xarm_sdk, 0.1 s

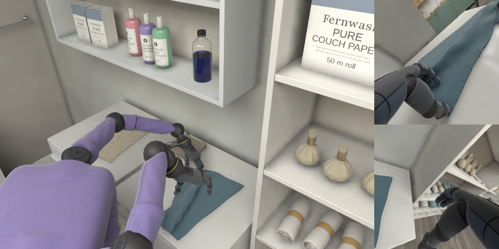R 489 73 321, -1 0 -100, 100 0 -1, 83, tips 17 -11 104, 26 92 107, 7 92 107. L 503 504 20, 0 -2 -100, -76 66 -1, 47, tips 17 -9 106, 26 -72 106, 7 -72 106. Camera 478 -628 1062, 1 82 -57, 100 -4 -5
right.set_servo_cartesian([489.1, 72.5, 320.9, -179.7, 0.2, 90.0])
right.set_gripper_position(850)
right.move_thumb(16.7, -10.8, 104.2)
right.move_index(26.3, 91.8, 106.6)
right.move_middle(7.2, 91.8, 106.6)
left.set_servo_cartesian([503.1, 503.9, 20.0, -179.3, -0.7, -131.0])
left.set_gripper_position(488)
left.move_thumb(16.7, -9.0, 106.0)
left.move_index(26.3, -72.0, 106.2)
left.move_middle(7.2, -72.0, 106.2)

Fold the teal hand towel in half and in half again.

right.set_servo_cartesian([488.9, 72.3, 320.8, -179.7, 0.2, 90.0])
left.set_servo_cartesian([503.7, 503.8, 13.4, -179.3, -0.7, -131.0])
left.move_thumb(16.7, -8.7, 106.0)
left.move_index(26.3, -72.6, 106.5)
left.move_middle(7.2, -72.6, 106.5)
